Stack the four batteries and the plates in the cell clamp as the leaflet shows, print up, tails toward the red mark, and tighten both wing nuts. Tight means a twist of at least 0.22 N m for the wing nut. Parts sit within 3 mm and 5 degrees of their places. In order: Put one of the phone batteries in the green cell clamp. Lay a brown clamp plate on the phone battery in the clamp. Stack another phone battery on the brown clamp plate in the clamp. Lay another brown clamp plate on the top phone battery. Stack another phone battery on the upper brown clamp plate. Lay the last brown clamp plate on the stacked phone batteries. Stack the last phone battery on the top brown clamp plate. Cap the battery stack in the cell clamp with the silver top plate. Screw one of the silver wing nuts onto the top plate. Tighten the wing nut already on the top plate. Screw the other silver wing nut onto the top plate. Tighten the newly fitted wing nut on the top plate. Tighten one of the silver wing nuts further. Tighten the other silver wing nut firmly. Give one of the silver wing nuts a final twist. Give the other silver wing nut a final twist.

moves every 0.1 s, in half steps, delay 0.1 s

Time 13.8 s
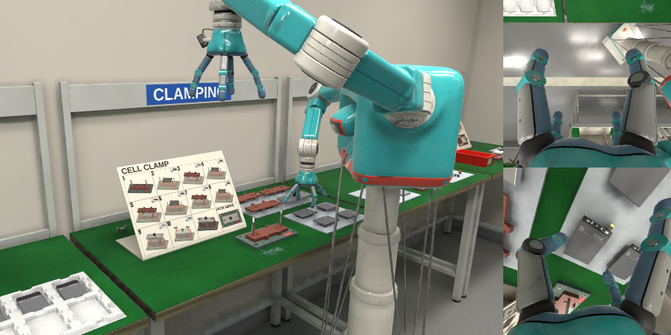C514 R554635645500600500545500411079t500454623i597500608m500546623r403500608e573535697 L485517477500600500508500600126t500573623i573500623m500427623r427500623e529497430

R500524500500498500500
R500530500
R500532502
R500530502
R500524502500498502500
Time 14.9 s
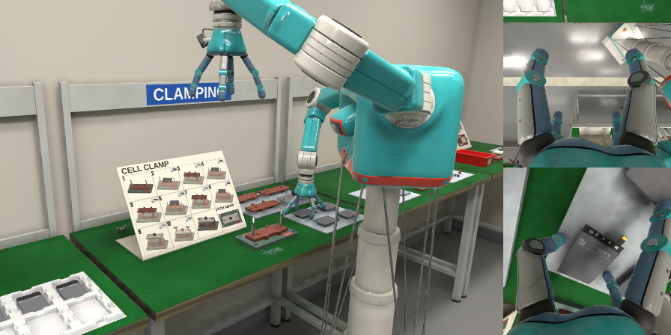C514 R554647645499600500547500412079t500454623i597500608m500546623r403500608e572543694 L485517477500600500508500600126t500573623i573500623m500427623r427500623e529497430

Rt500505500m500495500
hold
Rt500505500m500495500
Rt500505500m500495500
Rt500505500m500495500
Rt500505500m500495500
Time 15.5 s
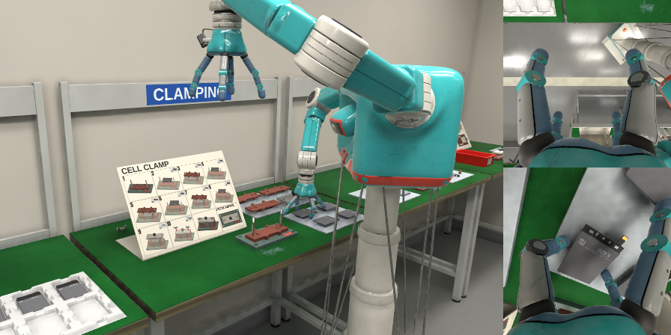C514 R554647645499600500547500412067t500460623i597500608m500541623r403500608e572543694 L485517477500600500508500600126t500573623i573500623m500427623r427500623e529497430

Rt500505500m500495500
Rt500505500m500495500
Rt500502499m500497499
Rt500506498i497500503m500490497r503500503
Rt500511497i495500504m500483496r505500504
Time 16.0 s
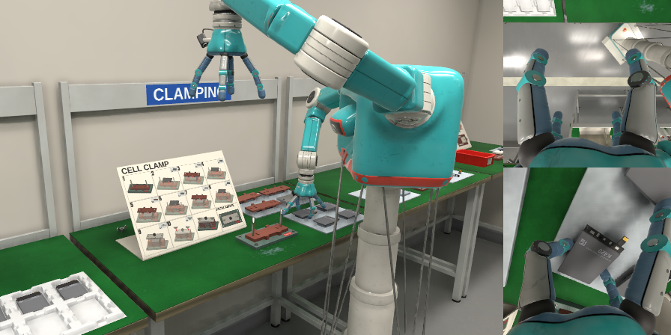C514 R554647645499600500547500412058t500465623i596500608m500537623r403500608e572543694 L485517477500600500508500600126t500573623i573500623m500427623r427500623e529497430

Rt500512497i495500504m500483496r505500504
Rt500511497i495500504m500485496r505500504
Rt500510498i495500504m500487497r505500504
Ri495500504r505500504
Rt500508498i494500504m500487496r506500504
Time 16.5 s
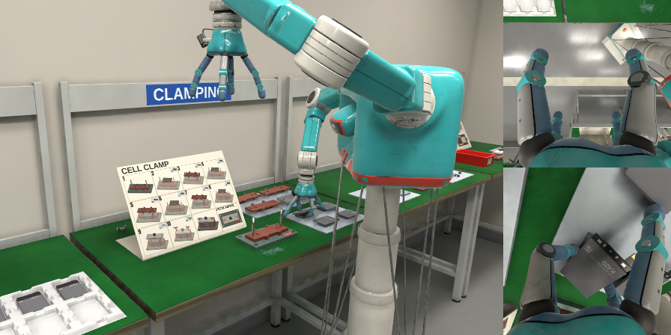C514 R554647645499600500547500412036t500476621i590500614m500525621r411500614e572543694 L485517477500600500508500600126t500573623i573500623m500427623r427500623e529497430

Rt500508497i494500504m500486495r506500504
R500494502i494500504m500485495r506500504
R500488502t500508497i495500503r505500503
R500480500
R500472500t500507498m500487495
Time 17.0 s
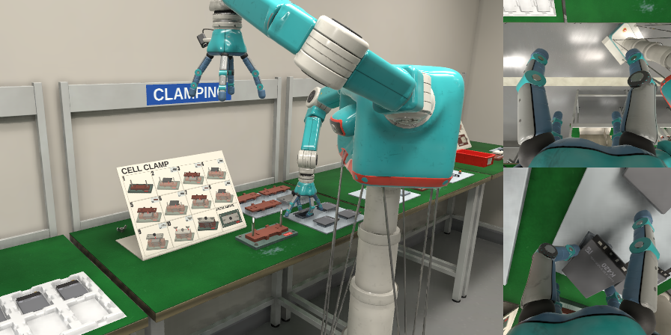C514 R554646645499600500547500412030t500479621i581500620m500523621r419500620e572543695 L485517477500600500508500600126t500573623i573500623m500427623r427500623e529497430

R500470502t500506498m500490496
R504476500t500502500i499500501m500499501r501500500
R502486500t500500501i499500500m500505504
Rt500501501i501500499m500504503
Rt500502500m500500501r502500501
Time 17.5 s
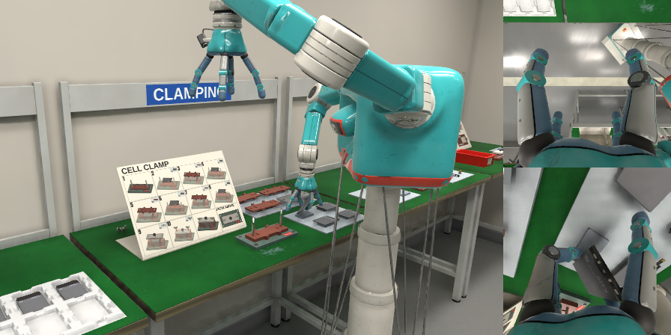C514 R554641645499600500547500412020t500482621i579500621m500516620r421500620e573539696 L485517477500600500508500600126t500573623i573500623m500427623r427500623e529497430

Rt500503499i499500500m500496498
Rt500504498i497500501m500494497r503500501
Rt500505498i496500502m500494497
Rt500506497m500495498
Ri498500501m500497499
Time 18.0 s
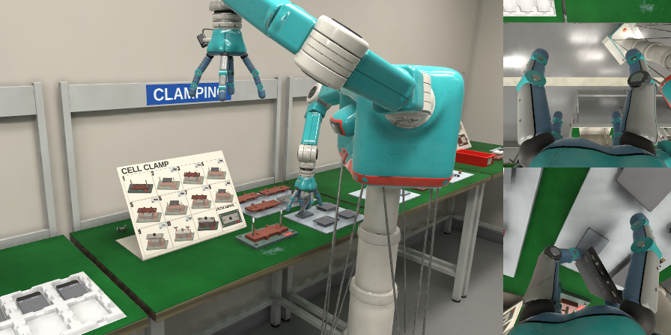C514 R554641645499600500547500412015t500484621i577500621m500512618r424500622e573539696 L485517477500600500508500600126t500573623i573500623m500427623r427500623e529497430

Rt500508497m500496499
R502494500
R500488502
R500488504t500508496m500496499
R501494506t500503499m500496499
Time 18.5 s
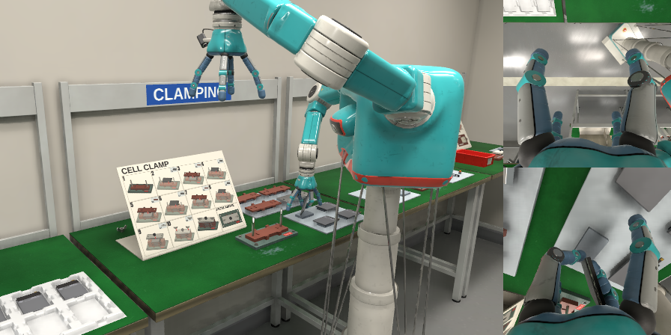C514 R554640645499600500547500412005t500490619i576500622m500509618r424500621e573538696 L485517477500600500508500600126t500573623i573500623m500427623r427500623e529497430

R503498508t500502500m500496499
R502498500t500494505i521500487m500508506r479500487
Rt500497505m500506506
Rt500500504m500504505
R500496500t500505501m500498501
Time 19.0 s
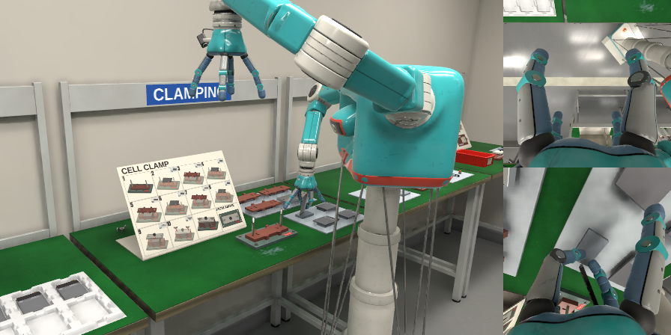C514 R554640646499600500547500412010t500489623i593500612m500512622r407500611e573538696 L485517477500600500508500600126t500573623i573500623m500427623r427500623e529497430

Rt500506500m500496500
Rt500506500m500495500
Rm500495500
Rm500495500
R502498502t500502499m500497499
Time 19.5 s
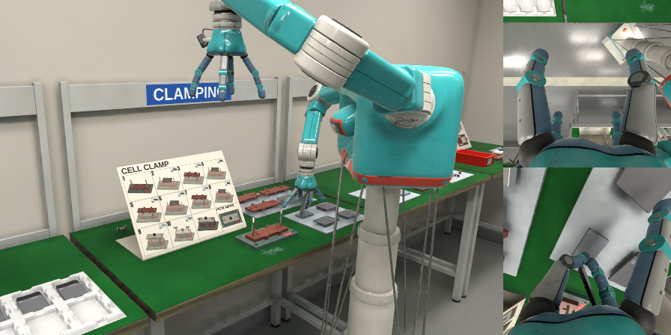C514 R554640646499600500547500412000t500496624i596500609m500508624r404500609e573538696 L485517477500600500508500600126t500573623i573500623m500427623r427500623e529497430

R504498502t500507496i499500501m500491495r501500501
R506500503t500511494i495500504m500486491r504500503
R506500503t500513492m500483489r506500505
R506500503i495500504r505500504
R504502502i495500504r505500504
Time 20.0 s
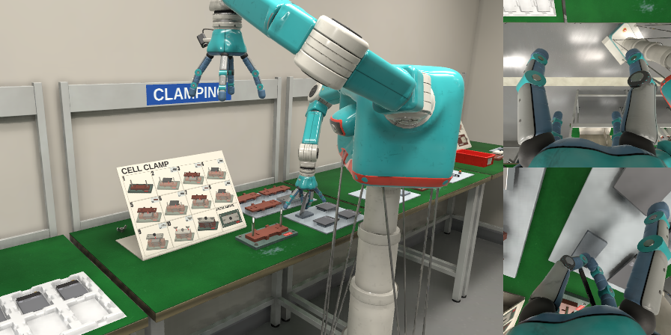C514 R555640646499600500547500412000t500498623i592500612m500506623r408500612e574538696 L485517477500600500508500600126t500573623i573500623m500427623r427500623e529497430

R504502502i495500504r505500504
R504502502t500511493i494500504r506500504
R504502504i494500504m500484490
R504500502i494500503r503500502
R504500502i495500503m500483489r504500502
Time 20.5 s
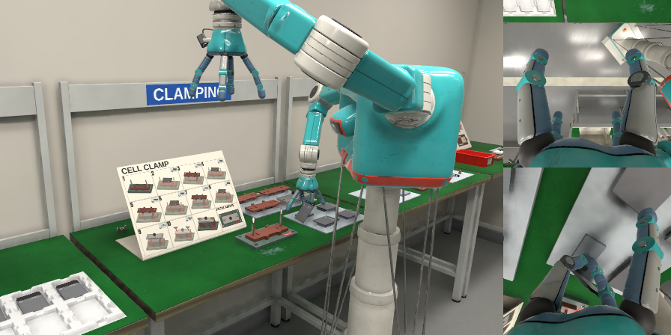C514 R556642647499600500547500412000t500498623i584500618m500506623r416500618e575538696 L485517477500600500508500600126t500573623i573500623m500427623r427500623e529497430

R504500502i495500502r504500502
R502500502i495500502
R502502502i496500502r503500502
Ri497500501r504500502
R504500500i498500501r503500501
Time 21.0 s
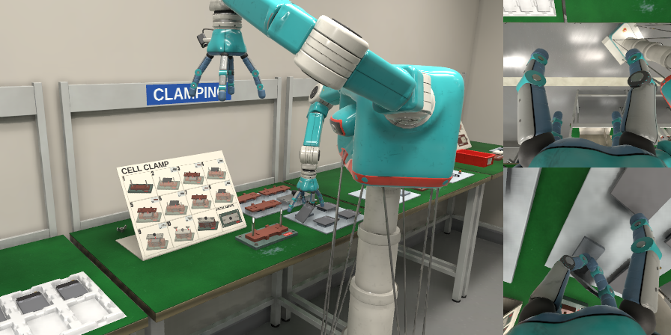C514 R556643648499600500547500412000t500498623i577500621m500506623r420500620e575539696 L485517477500600500508500600126t500573623i573500623m500427623r427500623e529497430

R504502500r501500500
R502502500r501500500
R502502500r502500501
R502502500
R504502500
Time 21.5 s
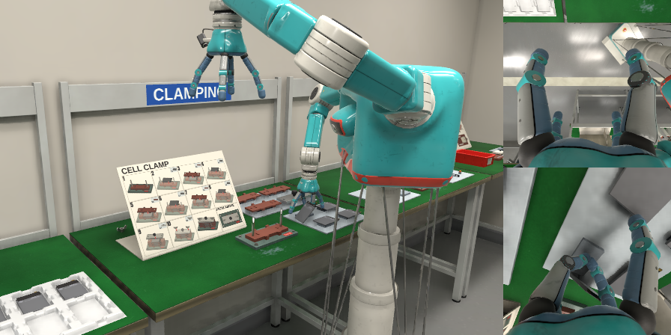C514 R557644648499600500547500412000t500498623i575500622m500506623r424500622e575539696 L485517477500600500508500600126t500573623i573500623m500427623r427500623e529497430

R504502500
R502502498
R502502498
R502496500
hold
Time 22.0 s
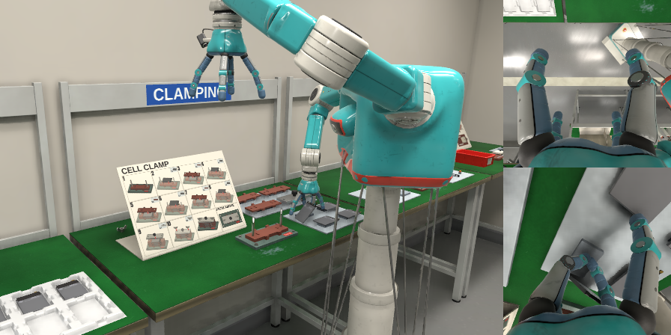C514 R557645647500600500547500412000t500498623i577500621m500506623r425500622e575540696 L485517477500600500508500600126t500573623i573500623m500427623r427500623e529497430

hold
hold
R500498500
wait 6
R502492500
R500488500m500484490
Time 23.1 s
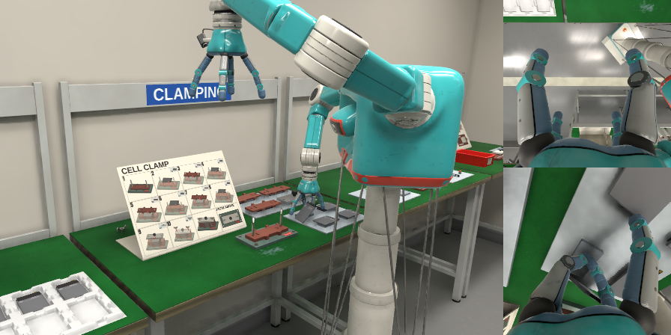C514 R557645648499600500547500412000t500498623i576500622m500506623r425500622e575540696 L485517477500600500508500600126t500573623i573500623m500427623r427500623e529497430

R498490502t500507495i505500498m500488493r494500497
R497494506t500498498i514500492m500498497r488500494
R497498508t500492500i515500490m500504500r481500487
R497498508i514500490m500505501
R497498506
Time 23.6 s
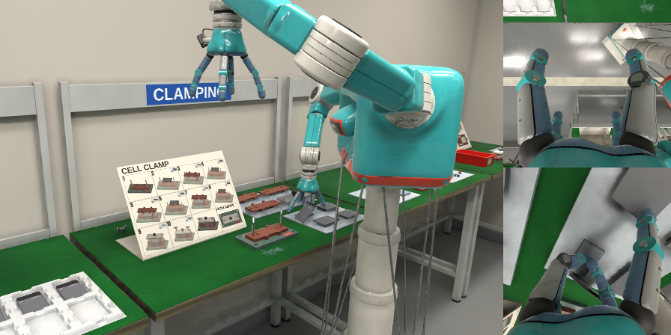C514 R556644649499600500547500412000t500494622i586500616m500506622r413500616e575539697 L485517477500600500508500600126t500573623i573500623m500427623r427500623e529497430

R496496504r495500495
R498496504i503500498m500501500
R499496506r495500496
R499498508
R497498508r498500498
